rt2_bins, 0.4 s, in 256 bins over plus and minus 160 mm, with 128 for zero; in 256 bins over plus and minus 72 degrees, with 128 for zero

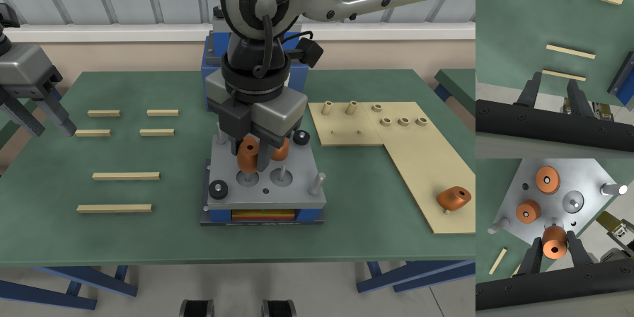R 328 -18 158, 1 -1 -100, -63 -77 0, 39. L 370 300 173, 0 0 -100, 0 -100 0, 43. Base. Head 0 52. Camera 115 0 419, 62 0 -79, 0 -100 0

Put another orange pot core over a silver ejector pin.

0 129 129 126 128 129 129 187 128 128 128 128 128 128 156 128 128 128 128 128
